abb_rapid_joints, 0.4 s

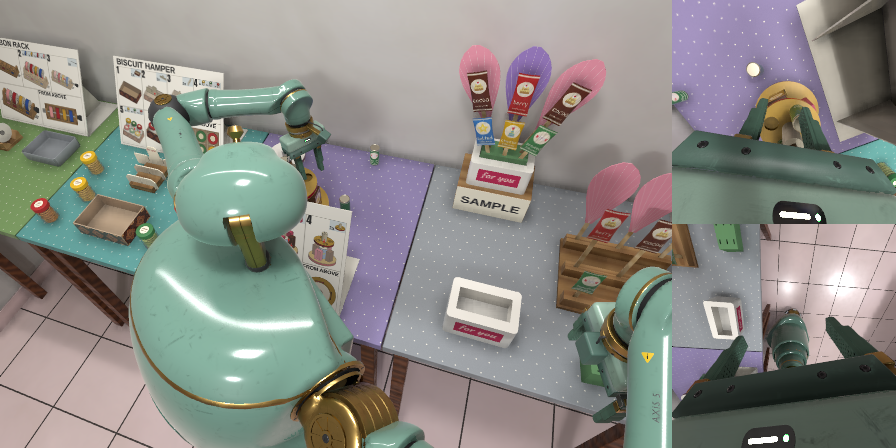R joints 143 69 -110 108 -118 134 -155, 412 -371 378, 0 0 -100, -58 -82 0, 110. L joints 109 89 -101 120 -112 100 -89, 376 390 201, 0 -19 -98, -100 -2 0, 45. Torso joints 293. Base. Camera 16 -371 1049, 29 53 -79, 83 -55 -6
T_ROB_R: MoveAbsJ [143.3,69.1,-110.4,108.4,-118.2,133.6,-155.0], vmax, fine, tool0;
T_ROB_R: g_MoveTo 110.0;
T_ROB_L: MoveAbsJ [109.0,88.9,-101.3,119.8,-111.7,99.5,-89.4], vmax, fine, tool0;
T_ROB_L: g_MoveTo 44.6;
Set_torso [293.4];
Set_base [0.0,0.0,0.0];

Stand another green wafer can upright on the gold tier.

T_ROB_R: MoveAbsJ [142.9,69.1,-110.4,108.4,-118.1,133.3,-154.8], vmax, fine, tool0;
T_ROB_L: MoveAbsJ [110.3,79.0,-108.0,117.7,-116.8,92.4,-46.5], vmax, fine, tool0;
T_ROB_L: g_MoveTo 49.6;
Set_torso [295.0];
Set_base [0.1,-0.1,0.0];
